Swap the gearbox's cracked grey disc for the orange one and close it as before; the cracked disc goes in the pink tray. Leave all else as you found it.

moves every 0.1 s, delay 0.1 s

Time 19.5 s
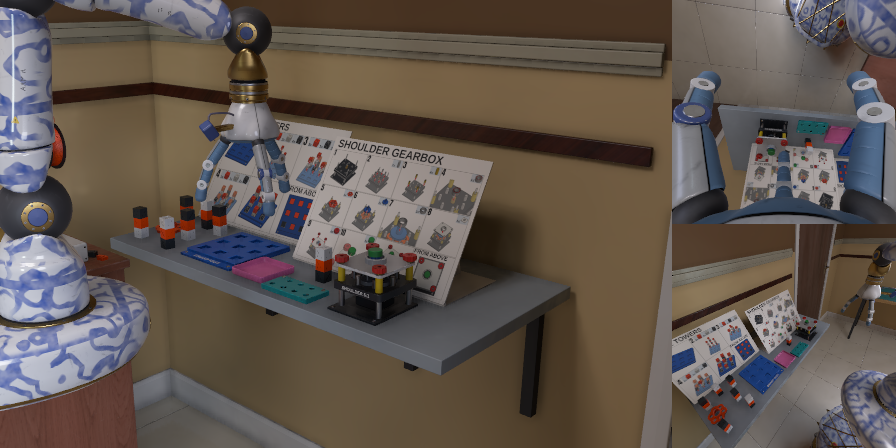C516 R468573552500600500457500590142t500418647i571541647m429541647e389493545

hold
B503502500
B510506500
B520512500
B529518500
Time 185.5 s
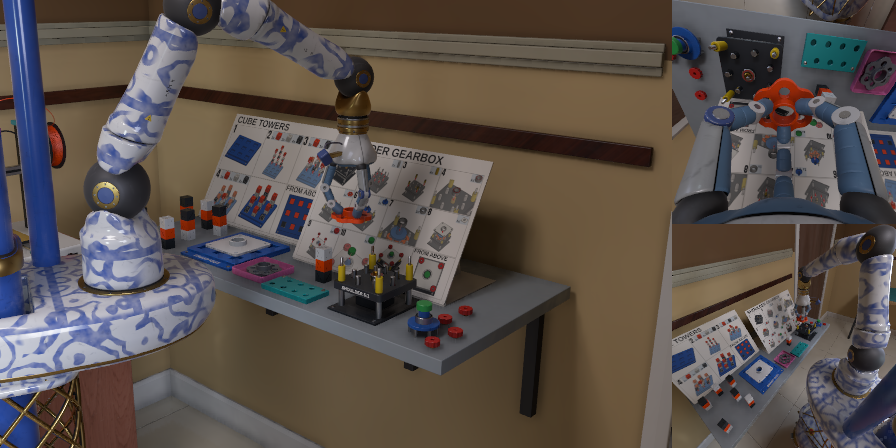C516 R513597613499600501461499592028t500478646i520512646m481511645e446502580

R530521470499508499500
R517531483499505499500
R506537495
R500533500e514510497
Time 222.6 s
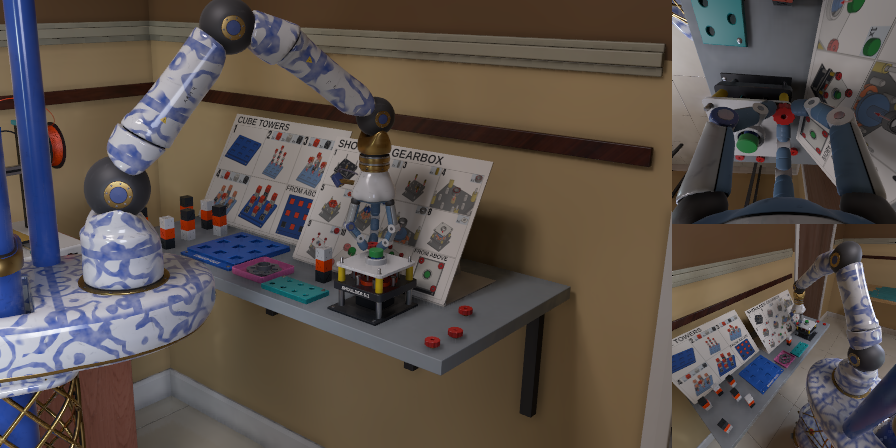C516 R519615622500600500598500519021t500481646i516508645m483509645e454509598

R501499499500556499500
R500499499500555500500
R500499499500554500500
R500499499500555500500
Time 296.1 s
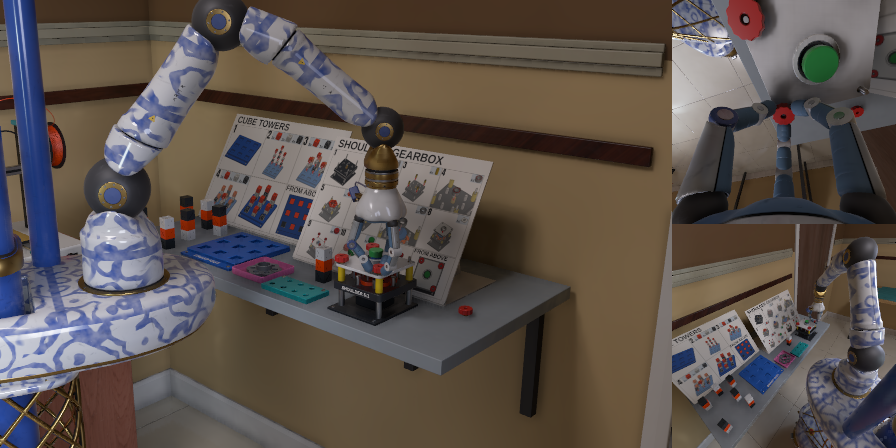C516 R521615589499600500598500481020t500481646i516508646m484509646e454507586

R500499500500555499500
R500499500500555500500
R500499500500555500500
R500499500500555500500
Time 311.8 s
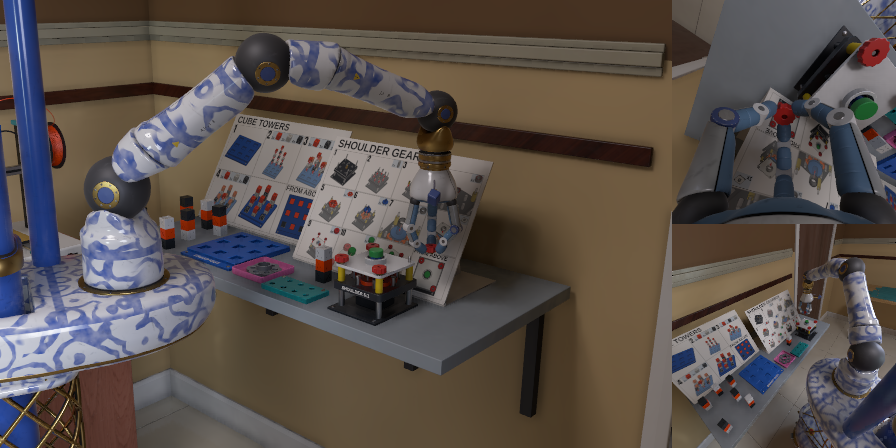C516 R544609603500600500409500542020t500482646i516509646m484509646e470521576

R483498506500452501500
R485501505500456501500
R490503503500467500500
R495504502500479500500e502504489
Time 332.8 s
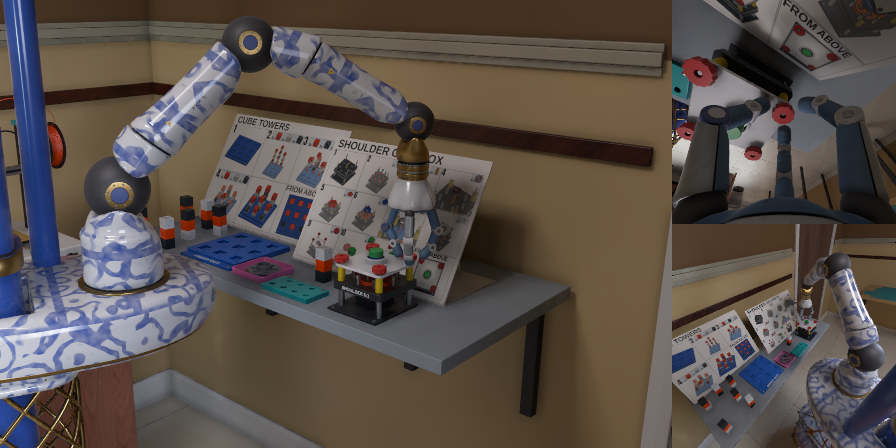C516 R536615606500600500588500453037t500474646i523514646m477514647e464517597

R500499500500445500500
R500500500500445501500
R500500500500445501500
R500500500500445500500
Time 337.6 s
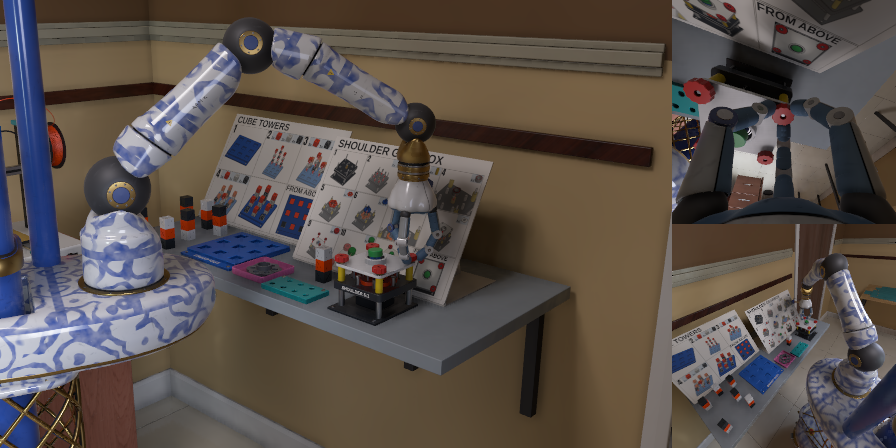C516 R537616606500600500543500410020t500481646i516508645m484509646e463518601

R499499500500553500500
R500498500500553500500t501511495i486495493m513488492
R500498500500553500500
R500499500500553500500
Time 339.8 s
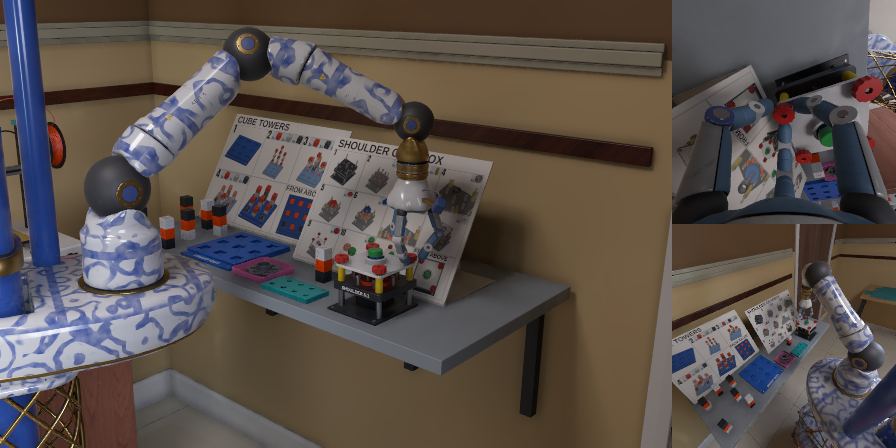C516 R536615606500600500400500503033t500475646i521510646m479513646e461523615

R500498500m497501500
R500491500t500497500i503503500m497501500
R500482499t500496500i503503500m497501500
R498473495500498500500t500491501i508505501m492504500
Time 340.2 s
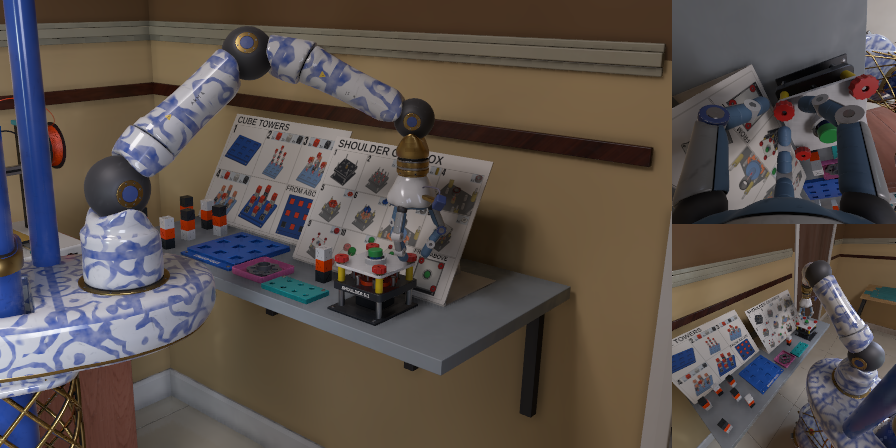C516 R537611606500600500400500503041t500471646i525514646m475515646e460521615

R495467489500496501500t500487501i511507501m488506500
R492462481500495501500t500483500i515509500m485508500
R490459474500495500500t500482500i516509500m484509500
R489459470500494500500
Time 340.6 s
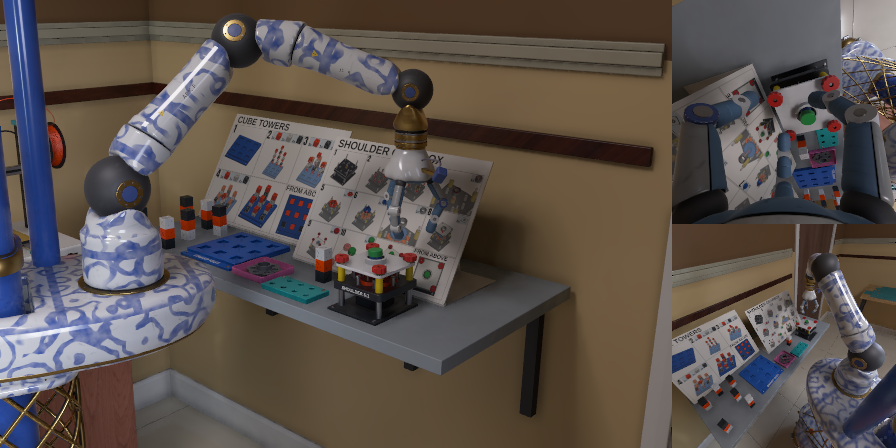C516 R534596598500600500400500497074t500454647i539522647m461522647e455514609

R489461470500494501500i507504500
R489465471500494501500
R490469472499495500500
R492479478499496500500
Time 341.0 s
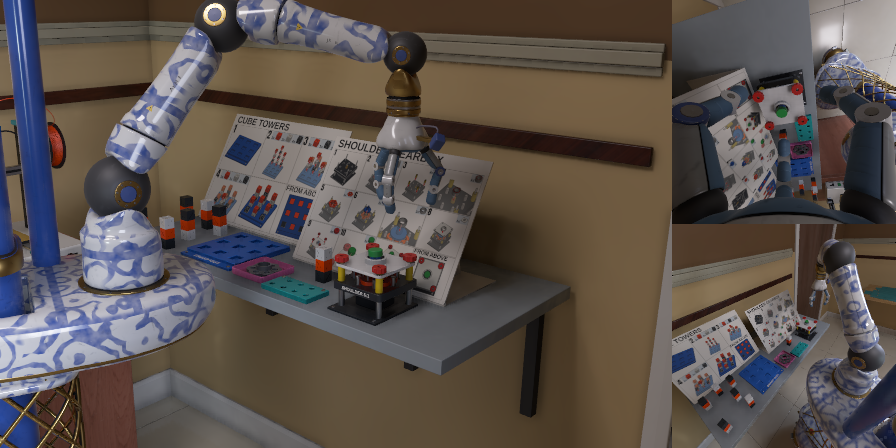C516 R529580586501600500401501488089t500447647i546526647m454526647e450508602

R494490486500498501500
R497498492500499501500
R499501496
R500502499
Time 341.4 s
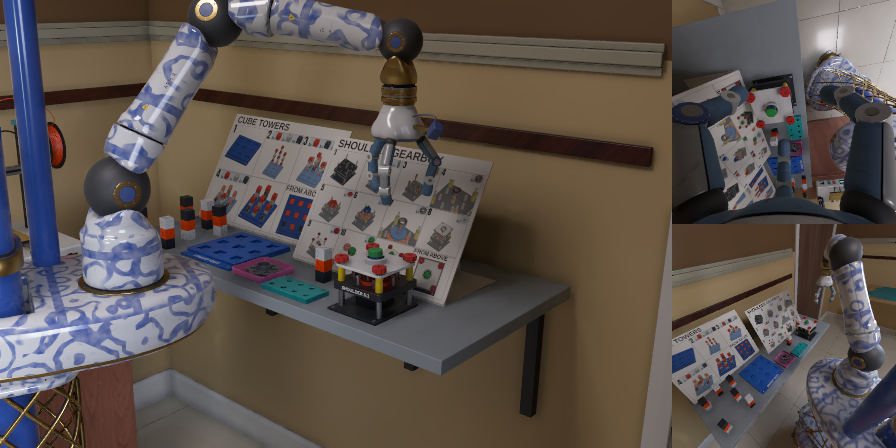C516 R528578581500600500401500486089t500447647i546526647m454526647e449507600

hold
hold
hold
hold
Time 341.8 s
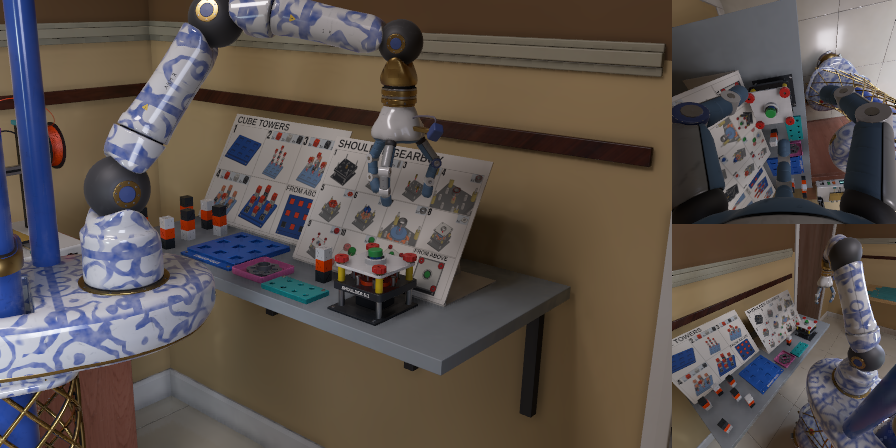C516 R528578581500600500401500486089t500447647i546526647m454526647e449507600

hold
hold
hold
hold
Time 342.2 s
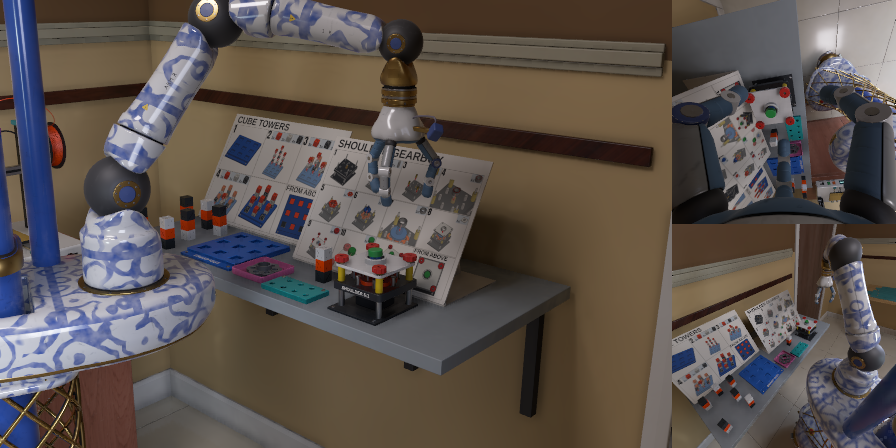C516 R528578581500600500401500486089t500447647i546526647m454526647e449507600

hold
hold
hold
hold
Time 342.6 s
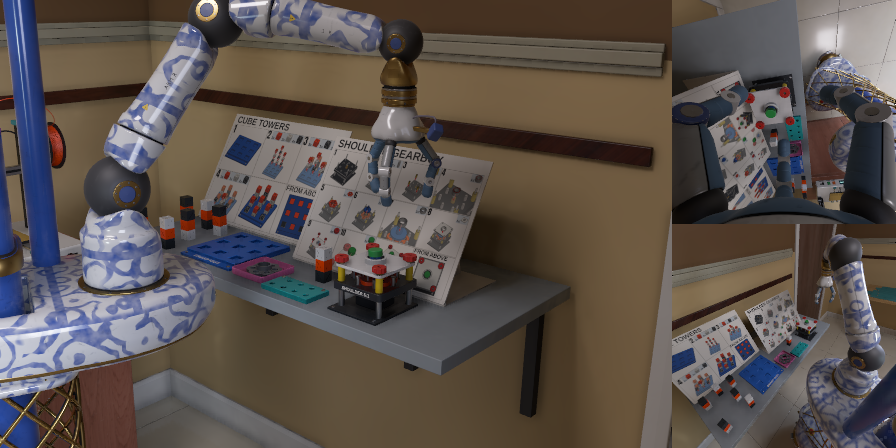C516 R528578581500600500401500486089t500447647i546526647m454526647e449507600

done
